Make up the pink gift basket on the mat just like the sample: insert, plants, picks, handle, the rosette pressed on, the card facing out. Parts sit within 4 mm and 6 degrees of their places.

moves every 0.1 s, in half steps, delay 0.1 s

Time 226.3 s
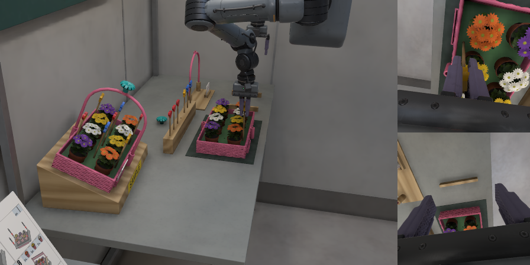C526 R569641766500600500598500480093e637554783 L548673650502600497402502521011e501568607

L500522497
L499514499
hold
hold
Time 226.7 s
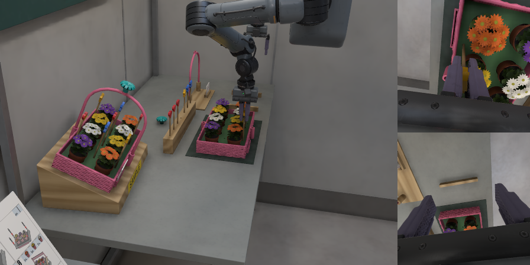C526 R569641766500600500598500480093e637554783 L548677650502600497402503521011e501570607

hold
L500500500500500500519
hold
hold
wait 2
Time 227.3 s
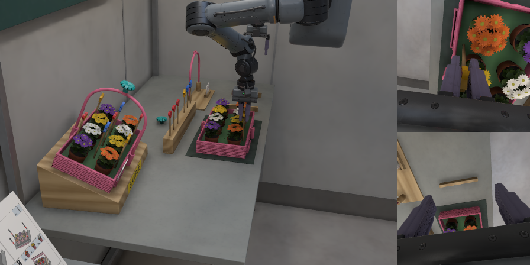C526 R569641766500600500598500480093e637554783 L548677650502600497402503521030e501570607

hold
hold
hold
L500468500e496474502
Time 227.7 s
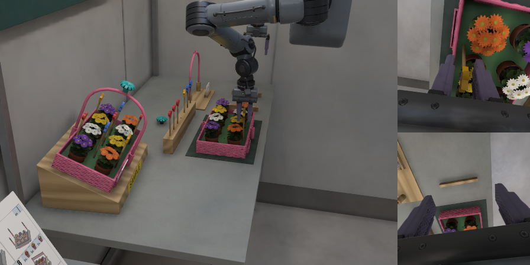C526 R569641766500600500598500480093e637554783 L548677650502600497402503521030e501570607

L499434499e491452498
L489414498e487438485
L476410497e488432475
L449424494e485434457
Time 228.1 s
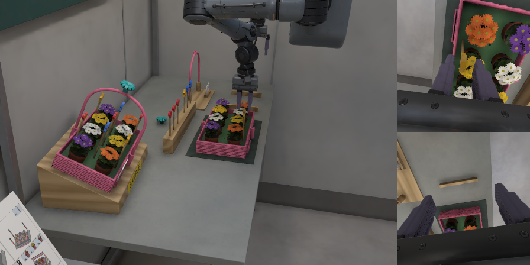C526 R569641766500600500598500480093e637555783 L545660649502600497402502521030e499557604

L425446491500500500505e487446440
L409472487e490464434
L402496486501500501500e494482441
L399510486e496492448
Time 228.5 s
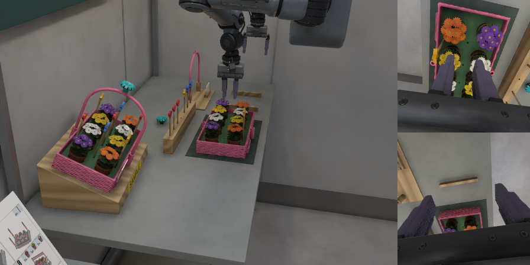C526 R569641766500600500598500480093e637555783 L526653647501600498402502521035e497549591

L399514486501500501500e498492458
L399514486
L399514486501500501500
L399514486
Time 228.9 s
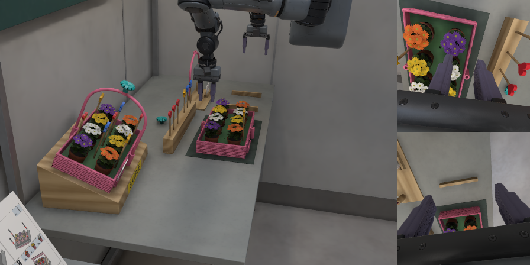C526 R569641766500600500598500480093e637555783 L504656644501600499402501521035e496548582

L400516488501500501500
L402516489e500504500
L406518487501500501500e499504501
L422520491e497508506
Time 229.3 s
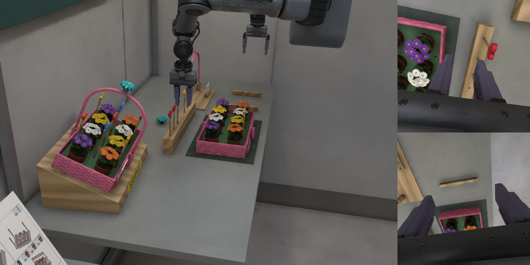C526 R569641766500600500598500480093e637555783 L482660641501600500402501521035e496550581

L444522493
L472514498
hold
L500500500
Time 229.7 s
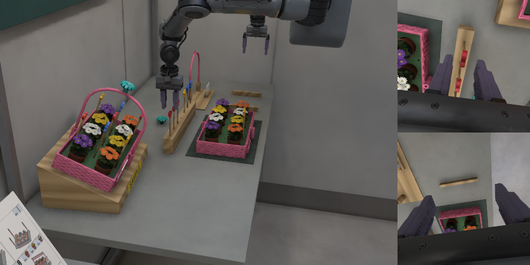C526 R569641766500600500598500480093e637554783 L474663640501600500402501521035e496552583

hold
L500506500501498501500
L500532500
L501560499501500501500
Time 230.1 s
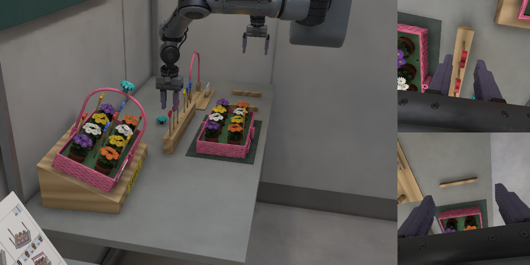C526 R569641766500600500598500480093e637554783 L474666640500600500402500520035e496554583

L500568500
L499560499
L500534500
L501510501
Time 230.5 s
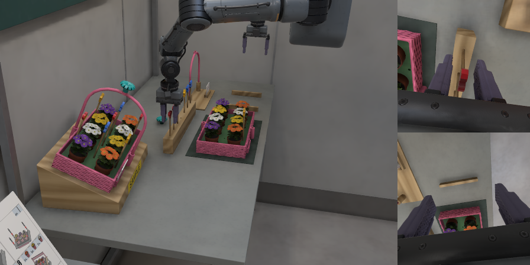C526 R569641766500600500598500480093e637554783 L474678640500600500402500521035e497562586

hold
L500500500500500500465
hold
hold
hold
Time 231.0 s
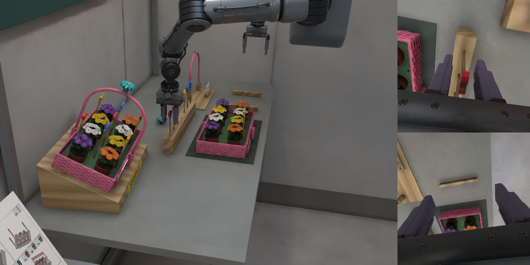C526 R569641766500600500598500480093e637554783 L474678640500600501402500521024e497562586

hold
hold
L500496500
L500472500
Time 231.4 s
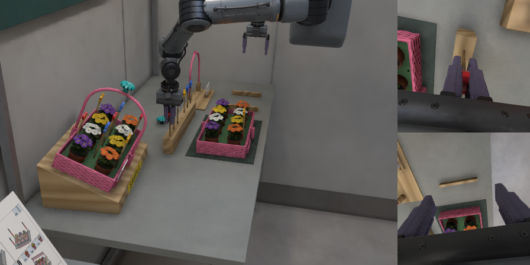C526 R569641766500600500598500480093e637554783 L474677640500600501402500521011e497562586

L500446500e497458489
L499426499
L499422499
L500450500
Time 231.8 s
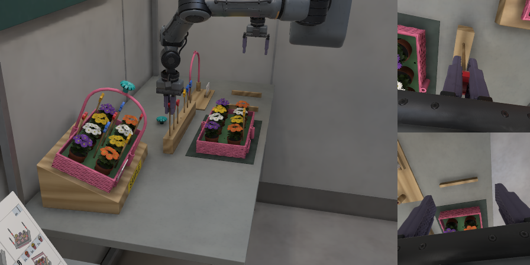C526 R569641766500600500598500480093e637554783 L474663640499600501402499521011e496552582

L500484500
hold
hold
L529488516
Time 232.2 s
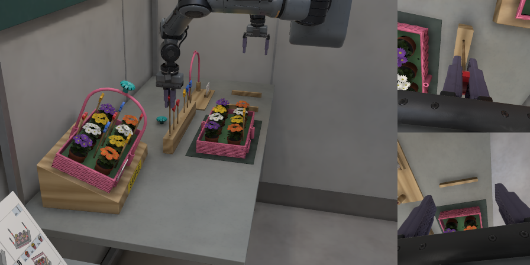C526 R569641766500600500598500480093e637554783 L474661640500600501402500521011e496551582

L558476534
L577468546497500500500
L584464550e502478534
L590462553499500499500e503478541
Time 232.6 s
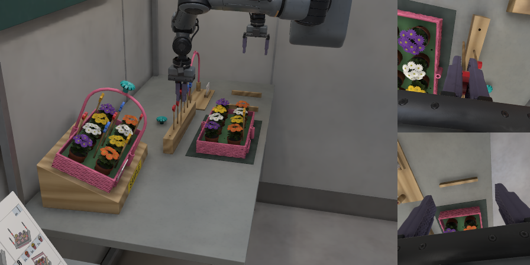C526 R569641766500600500598500480093e637555783 L490654649499600500402499521011e496547586

L590464550e505484545
L589464551497500497500e505484548
L590464553
L590464553
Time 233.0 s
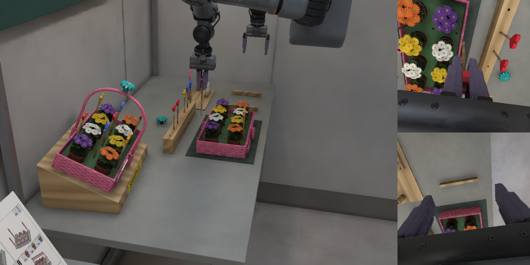C526 R569641766500600500598500480093e637555783 L510646661500600498402501520011e498544597

L589470551497500497500
L587494550
L583524549
L560560533e518540560
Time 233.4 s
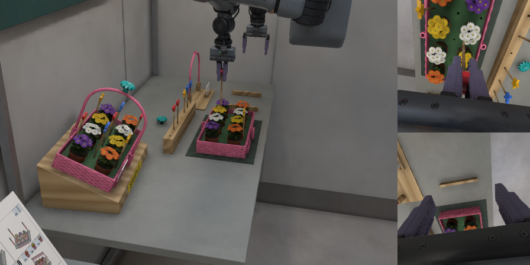C526 R569641766500600500598500480093e637555783 L529645672501600497402502520011e502546612

L532588518
L512586508
L503570500
L499538499
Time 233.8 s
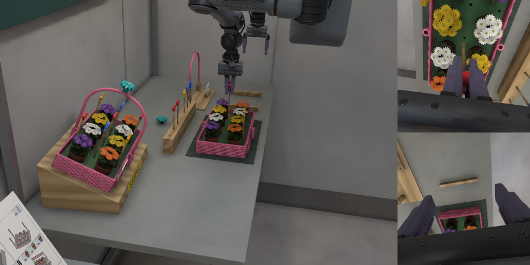C526 R569641766500600500598500480093e637554783 L534662674502600497402502521011e504557619

hold
hold
hold
L499512501
L499524501
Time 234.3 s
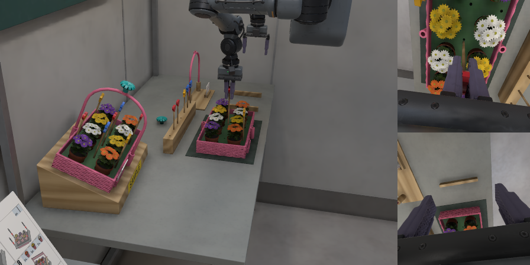C526 R569641766500600500598500480093e637554783 L533664674501600497402502520011e504559619

L500526500
L499522499
L500516500
L501510501
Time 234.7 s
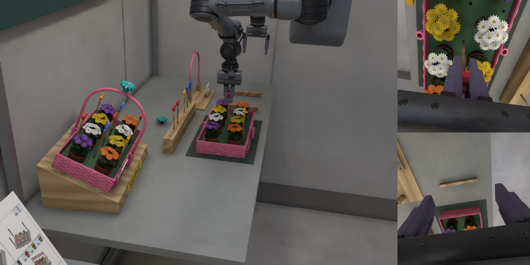C526 R569641766500600500598500480093e637554783 L533669674502600497402502520011e505562619

L500510500
L500512500
L500518500
L501524499
